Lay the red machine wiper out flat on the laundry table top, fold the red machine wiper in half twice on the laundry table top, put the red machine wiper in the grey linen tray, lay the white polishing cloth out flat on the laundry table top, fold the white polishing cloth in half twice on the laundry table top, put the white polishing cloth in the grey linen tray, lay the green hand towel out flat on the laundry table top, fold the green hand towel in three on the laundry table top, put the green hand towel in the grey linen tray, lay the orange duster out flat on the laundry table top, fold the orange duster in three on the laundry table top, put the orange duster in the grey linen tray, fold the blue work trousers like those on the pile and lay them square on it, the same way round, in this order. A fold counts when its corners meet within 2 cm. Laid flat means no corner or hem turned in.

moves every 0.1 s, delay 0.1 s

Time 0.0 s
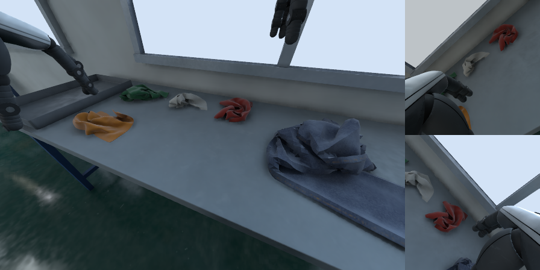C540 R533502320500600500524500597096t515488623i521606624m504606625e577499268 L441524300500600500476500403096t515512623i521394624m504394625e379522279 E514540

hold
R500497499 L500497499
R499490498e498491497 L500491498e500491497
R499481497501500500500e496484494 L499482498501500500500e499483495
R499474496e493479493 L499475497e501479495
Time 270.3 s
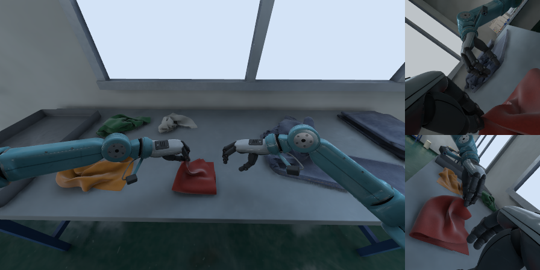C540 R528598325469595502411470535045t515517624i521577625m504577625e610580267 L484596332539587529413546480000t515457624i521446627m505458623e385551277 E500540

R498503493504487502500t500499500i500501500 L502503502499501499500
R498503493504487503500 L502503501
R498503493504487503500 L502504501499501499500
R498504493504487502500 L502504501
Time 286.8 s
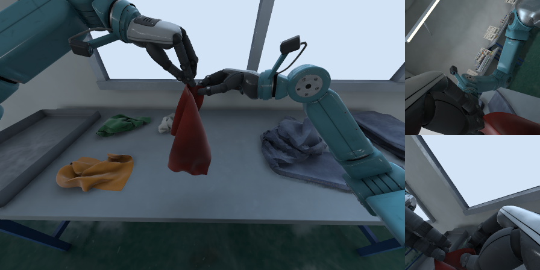C540 R499532332407526474473500596000t516541622i521555624m504556624e595567287 L492524328548588509416542534000t515457624i521446627m505458623e405524290 E500540

hold
Rt503522490
hold
Ri501485493
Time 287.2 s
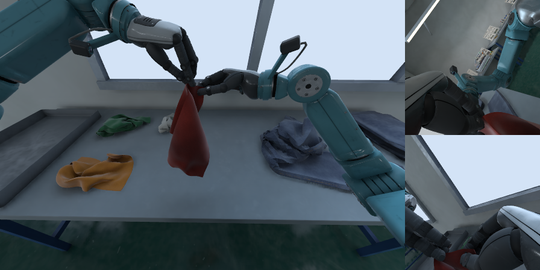C540 R499532332407526474473500596000t516541622i519555624m504556624e595567287 L492524328548588509416542534000t515457624i521446627m505458623e405524290 E500540

hold
hold
Ri497485494m500490496
hold
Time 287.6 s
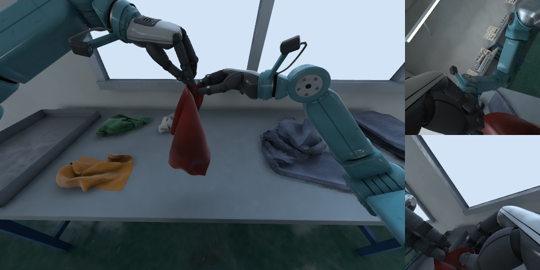C540 R499532332407526474473500596000t517541622i523554624m504556625e595567287 L492524328548588509416542534000t515457624i521446627m505458623e405524290 E500540

hold
Rt503523490
Ri500484493m501491496
hold
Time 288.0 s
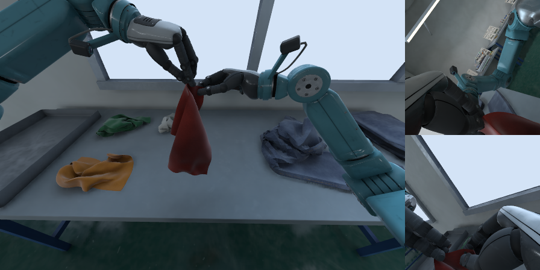C540 R499532332407526474473500596000t516540623i520554624m503555625e595567287 L492524328548588509416542534000t515457624i521446627m505458623e405524290 E500540

Rt503524489m501490495
hold
hold
hold
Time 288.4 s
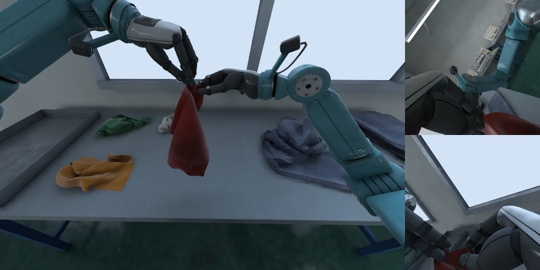C540 R499532332407526474473500596000t516540623i522554625m503555625e595567287 L492524328548588509416542534000t515457624i521446627m505458623e405524290 E500540

hold
hold
hold
hold
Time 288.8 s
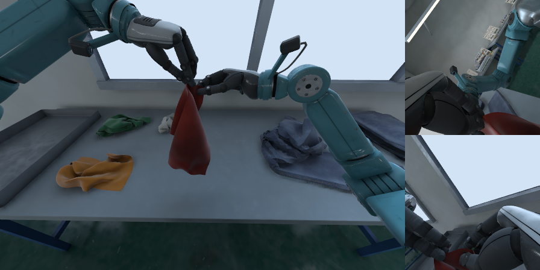C540 R499532332407526474473500596000t516540623i522554625m503555625e595567287 L492524328548588509416542534000t515457624i521446627m505458623e405524290 E500540

hold
hold
hold
hold
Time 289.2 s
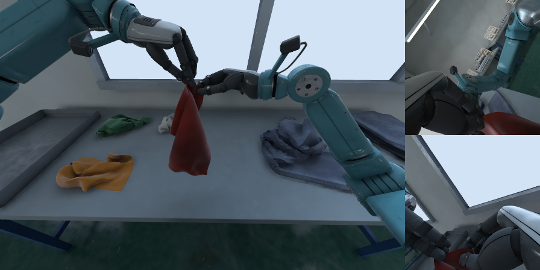C540 R499532332407526474473500596000t516540623i522554625m503555625e595567287 L492524328548588509416542534000t515457624i521446627m505458623e405524290 E500540

hold
hold
hold
hold
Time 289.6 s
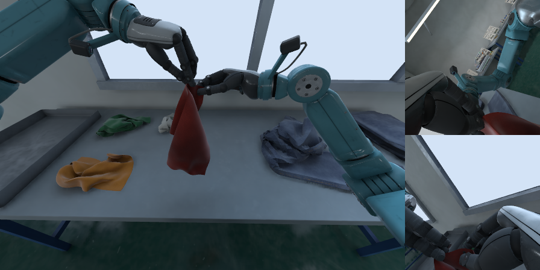C540 R499532332407526474473500596000t516540623i522554625m503555625e595567287 L492524328548588509416542534000t515457624i521446627m505458623e405524290 E500540

hold
hold
hold
hold
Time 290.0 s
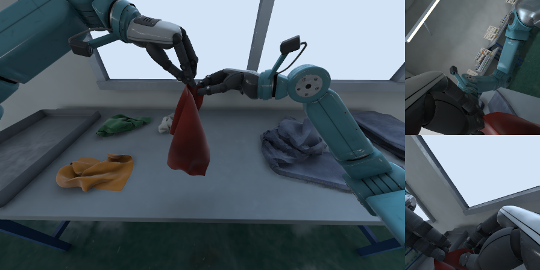C540 R499532332407526474473500596000t516540623i522554625m503555625e595567287 L492524328548588509416542534000t515457624i521446627m505458623e405524290 E500540

hold
hold
Lt503481491i498517493m500499499
Lt501499498i499502498m500490502
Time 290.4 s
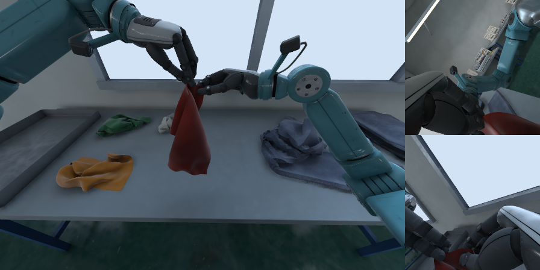C540 R499532332407526474473500596000t516540623i522554625m503555625e595567287 L492524328548588509416542534000t515457624i521446627m505458623e405524290 E500540

Lt500513500i500493499m499484502
Lt500515501i501489500m499480504
Lt499513501i501491499m499487502
Lt500505500i500497499m500494500
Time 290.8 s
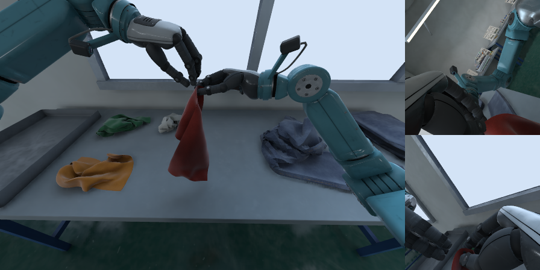C540 R499532332407526474473500596000t516540623i522554625m503555625e595567287 L492524328548588509416542534009t515465624i521440626m504443625e405524290 E500540

Lm500498500
Lt500501500i500499500m500497500
Lt500507500i500493500m500492500
Lt500509500i500491500m500491500
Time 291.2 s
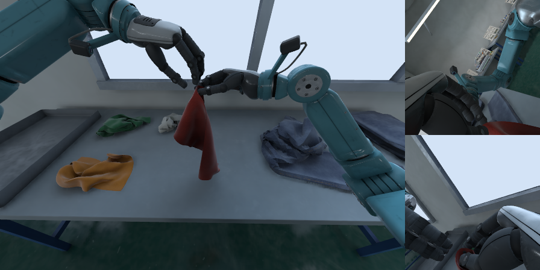C540 R499532332407526474473500596000t516540623i522554625m503555625e595567287 L492524328548588509416542534020t515471624i521436625m504435625e405524290 E500540

Lt500507500
hold
hold
R500499500500500499500 L499499500t500502500i500498500m500498500
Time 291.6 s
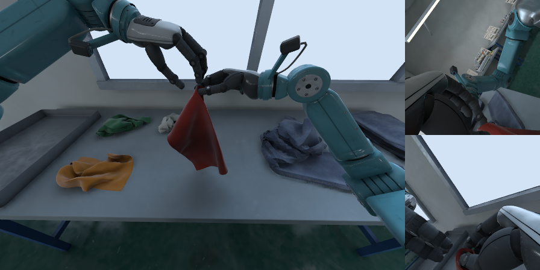C540 R499532332407526474473500596000t516540623i522554625m503555625e595567287 L492524328548588509416542534036t515479624i521428625m504427625e405524290 E500540

R501495500502497494500 L491495501
R503490499504494488500 L482490501t500503500i500498500m500498500
R503487499505493485500 L478487500i500498500m500498500
R503487499506493485500 L478486499t500503500i500497500m500497500
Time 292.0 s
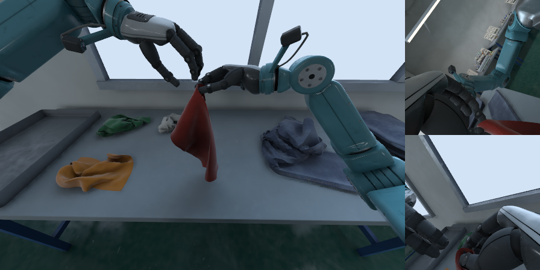C540 R500530332412537470467500595000t516540623i522554625m503555625e594560290 L487521328548587509416542534041t515481624i521425625m504425625e403523289 E500540

R503487499506493485500 L479486500t500503500
R502488498506493486500 L479487500499500501500
R501490497508491488500 L480494500496497502500
R501494497511490491500 L481501501492493504500
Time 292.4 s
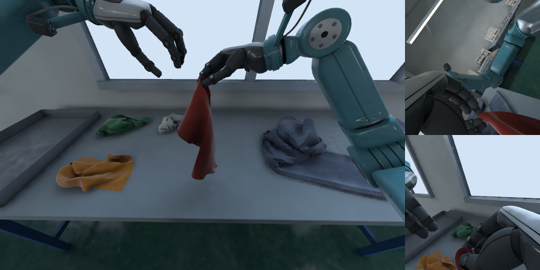C540 R501526331425557465457499590000t516540623i522554625m503555625e590548294 L478516328547588508416542533046t515484624i521423625m504423625e401521287 E500540

R501495498512489493500 L482505501490491505500
R501495498512488493500 L482506501490491505500e489496491
R501495497512488493500 L482506501490491504500
R501496496512489493500t502525489 L482506501490491504500
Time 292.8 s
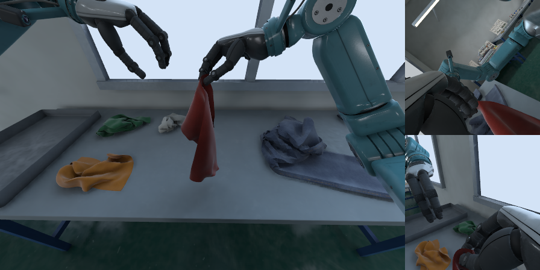C540 R502524330439571465442490581000t517540623i522554625m503555625e587544296 L470518328541591501410540516046t515484624i521423625m504423625e396521284 E500540

R501496497512489493500 L483506501490491505500
R501495497512489493500 L482505502490491505500
R500495496512488493500 L482505501490491505500
R500496496512488492500 L481506501490491505500
